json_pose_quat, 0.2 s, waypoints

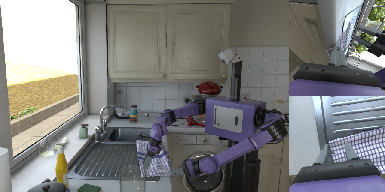R 682 -157 69, 26 -23 -94, -65 -76 1, 48. L 578 -43 26, 36 -84 -41, 16 -37 91, 2. Camera 1502 753 634, -66 -74 -15, -75 66 0
{"right": {"position": [0.682, -0.157, 0.069], "rotation": [0.062, 0.924, -0.339, 0.163], "gripper": 0.048}, "left": {"position": [0.578, -0.043, 0.026], "rotation": [0.534, 0.821, 0.169, 0.109], "gripper": 0.002}}

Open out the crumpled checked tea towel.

{"right": {"position": [0.683, -0.156, 0.068], "rotation": [0.059, 0.920, -0.355, 0.157]}, "left": {"position": [0.578, -0.042, 0.026], "rotation": [0.533, 0.822, 0.169, 0.109], "gripper": 0.000}}
